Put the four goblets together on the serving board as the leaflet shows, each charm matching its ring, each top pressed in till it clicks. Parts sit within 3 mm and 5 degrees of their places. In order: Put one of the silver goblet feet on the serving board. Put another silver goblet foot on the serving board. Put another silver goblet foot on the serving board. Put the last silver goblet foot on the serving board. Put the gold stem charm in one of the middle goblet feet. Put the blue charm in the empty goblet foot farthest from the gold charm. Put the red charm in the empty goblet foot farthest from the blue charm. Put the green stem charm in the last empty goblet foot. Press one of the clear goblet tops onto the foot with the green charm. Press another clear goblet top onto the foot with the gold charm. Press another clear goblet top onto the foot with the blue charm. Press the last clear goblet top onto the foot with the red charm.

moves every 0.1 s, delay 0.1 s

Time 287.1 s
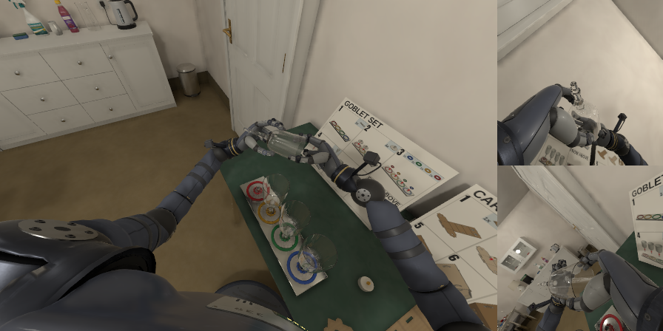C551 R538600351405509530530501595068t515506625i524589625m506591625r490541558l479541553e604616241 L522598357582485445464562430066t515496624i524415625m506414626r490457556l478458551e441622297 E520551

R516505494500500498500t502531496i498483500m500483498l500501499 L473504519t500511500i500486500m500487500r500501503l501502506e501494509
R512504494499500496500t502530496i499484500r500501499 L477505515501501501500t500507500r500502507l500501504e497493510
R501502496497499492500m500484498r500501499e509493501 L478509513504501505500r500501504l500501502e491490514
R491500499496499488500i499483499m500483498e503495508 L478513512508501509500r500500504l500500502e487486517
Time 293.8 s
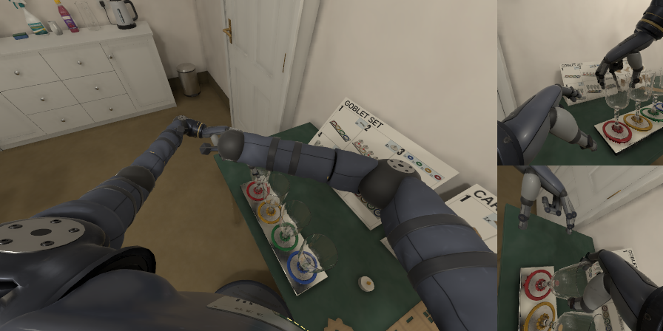C551 R511621350530595494525498597064t514509624i523587625m507589625r490543556l478542551e566571299 L487631377560565454420551468092t515507624i524400625m506400626r490460566l479461560e428601318 E520551

Rt502510500i499495501m499494500
R501503500t501503500i500498500m500497500
R501505500t501501500i500499500m500498500
R501506500t501504500i500497500m500497500
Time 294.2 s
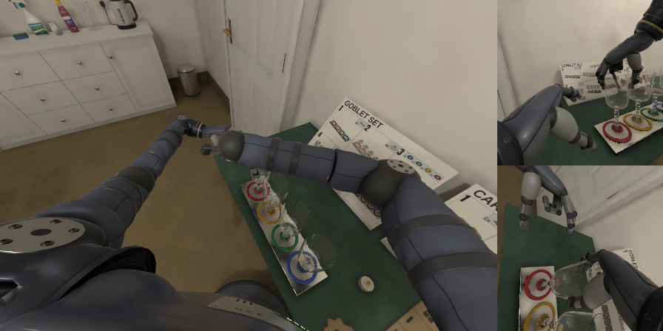C551 R511621350530595494525498597062t514510624i523587626m506588625r490543556l478542551e566571300 L487630377560565454420551468092t515507624i524400625m506400626r490460566l479461560e427601318 E520551

R501505500t500508500i500496500m500495500
R501503500t500510500i500495500
hold
Rt500512499i500491500m500491499
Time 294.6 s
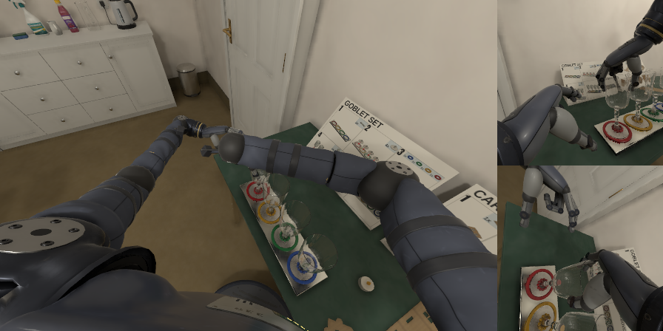C551 R511623350530595494525498597061t514511624i523586625m506587625r490543556l478542551e566572299 L487630377560565454420551468092t515507624i524400625m506400626r490460566l479461560e427601318 E520551

Rt500511499i500492500
Rt500509500i500493500m500492500
Rt500508500i500495500m500494500
R501499500t500507500i500496500m500495500
R501498500t500507500m500496500
R500498500r500500501
R500498500t500508500m500495500
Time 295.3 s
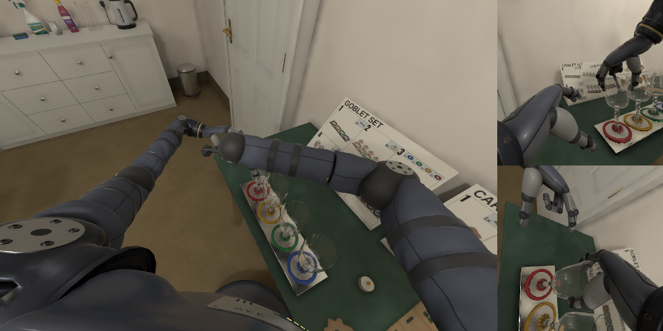C551 R511622350530595494525498597061t514510625i524585626m506587625r490543556l478542551e566572299 L487631377560565454420551468092t515507624i524400625m506400626r490460566l479461560e427601318 E520551

R500498499t500509499m500494499
Ri500495500r499501499
hold
Rt500507500i500496500m500495500
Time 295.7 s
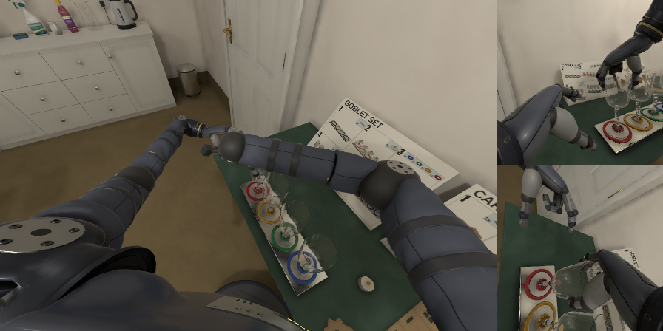C551 R511622350530595494525498597061t514510624i524585626m506586625r490543556l478542551e566572299 L487631377560565454420551468092t515507624i524400625m506400626r490460566l479461560e427601318 E520551

Rt500506500i500497500m500496500
Rt500505500m500497500r500499501l501499501
Rt500504500i500498500r500499502l501499502
R500500501r500499503
R500500502t500505500l500499502
R500501502t500506500i500497500e499496501
Rt500507500
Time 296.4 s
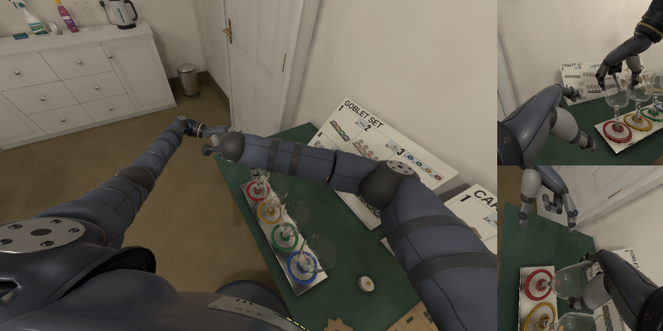C551 R511622350530595494525498597062t514509624i524585626m507586626r490542559l479541553e566571299 L487631377560565454420551468092t515507624i524400625m506400626r490460566l479461560e427601318 E520551

R500501500m499496499r500500499l500501499
Rt500504500i500498500m500498500
R500499500t500501500i500499500m500499500r500500501l500499500
R500498500t500498500i500501500m500501500r500500501l500499501
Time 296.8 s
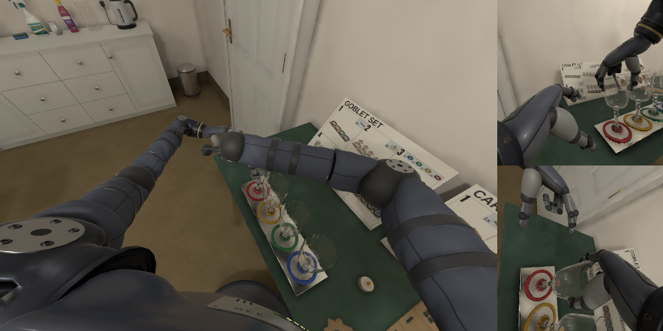C551 R511623351530595494525498597062t514509624i524585626m506587626r490542558l478541553e566571299 L487631377560565454420551468092t515507624i524400625m506400626r490460566l479461560e427601318 E520551

R500498500t500497500i500503500m500503500
R500496500t500496500i500504500m500504500
R500492500t500492500i500507500m500507500r500500501l501500501
R500486500t501485500i500514500m500514500r500499503l501499502
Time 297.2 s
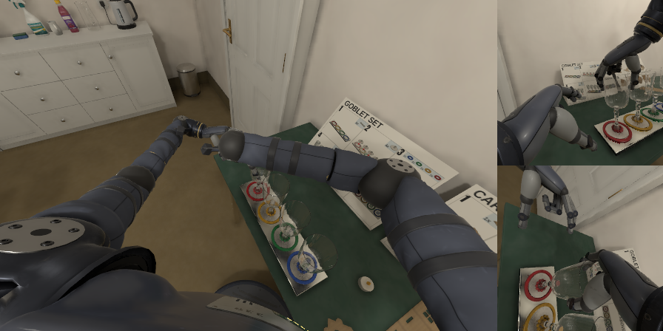C551 R511622351530595494525498597068t514506624i524588626m506590626r490542560l478540554e566570299 L487631377560565454420551468092t515507624i524400625m506400626r490460566l479461560e427601318 E520551

R500478500t501486499i500514499m500513500r500499504l501499504
R500474500r500498503l500499504
R500476500r500499503l500500503e501484503
R500482500r500500502e501483503
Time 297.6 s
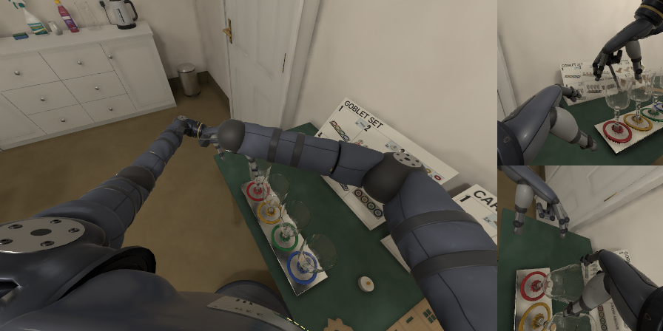C551 R511613351530595494525498597096t515491624i524602626m507604626r490540563l479539558e566566300 L487631377560565454420551468092t515507624i524400625m506400626r490460566l479461560e427601318 E520551

hold
R500498499i500503499r500500501
hold
hold
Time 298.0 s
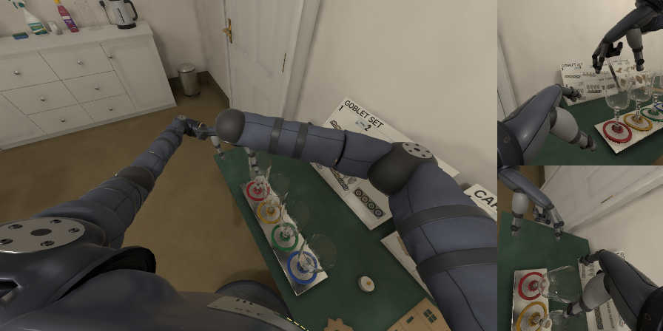C551 R511608351530595494525498597096t515490623i524602626m507604626r490540566l478539559e567562301 L487630377560565454420551468092t515507624i524400625m506400626r490460566l479461560e427601318 E520551

R499507499
R498515497
R498518497
R499518498
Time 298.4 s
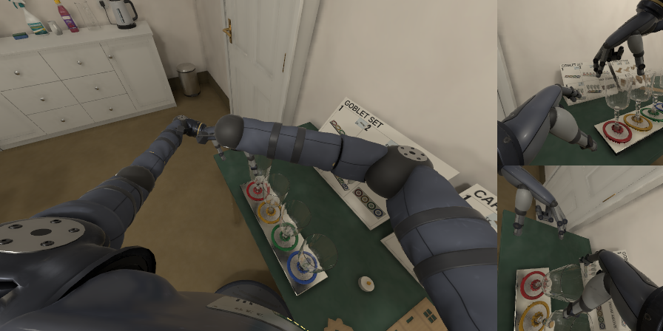C551 R510612350530595494525499597096t515490623i524602625m507604626r490540566l478539559e566564301 L487630377560565454420551468092t515507624i524400625m506400626r490460566l479461560e427601318 E520551

R500515499
R500511499t500508501i500498500m500497500
R500506500t500515501i500490500m500489500
Rt500514501m500489500
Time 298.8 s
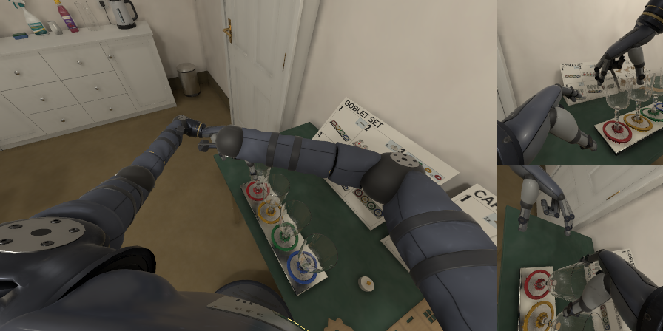C551 R510618349530595494525498597091t515495624i524600626m506602626r490540566l478539559e566567300 L487630377560565454420551468092t515507624i524400625m506400626r490460566l479461560e427601318 E520551

Rt500511500i500494499m500489500
Rt500505500i500492499m500489500
Rt500507500i500499500m500498500
Rt501523499i499493501m500492499r500501498l501500498
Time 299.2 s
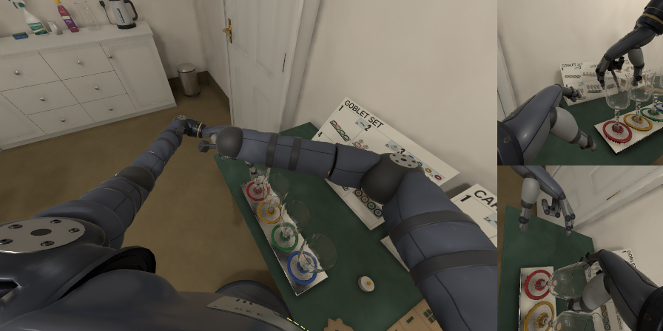C551 R510618350530595494525498597071t515504624i524590625m506591626r490540566l478539559e566568300 L487630377560565454420551468092t515507624i524400625m506400626r490460566l479461560e427601318 E520551

Rt502538494i499487501m500486498r500500497
Rt502539492i499481500m499480497r500500497l501500497
Rt502539491i499479499m499478496r500500497
Rr500500497l500500498
R501499500t502538492m500479497r500500497l500500498
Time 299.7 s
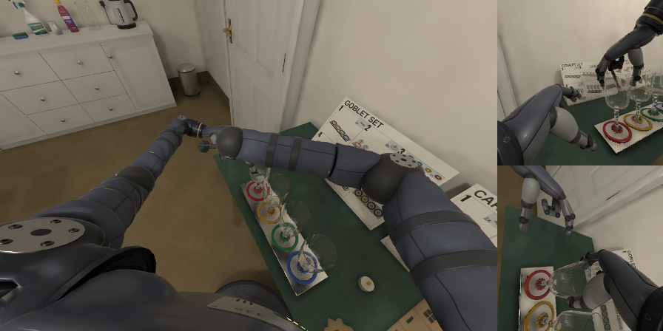C551 R510618350530595494525498597068t515509625i524591626m506592625r490540562l479539556e566568300 L487630377560565454420551468092t515507624i524400625m506400626r490460566l479461560e427601318 E520551

Rt502535494i499483500m500481498r500500497l500501498
R501499501t501530495i499485500m500484498r500501497l500501498
Rt501527496i499487500m500486498l500501498
Rt501524497i499488500m500487499r500501498l500501498
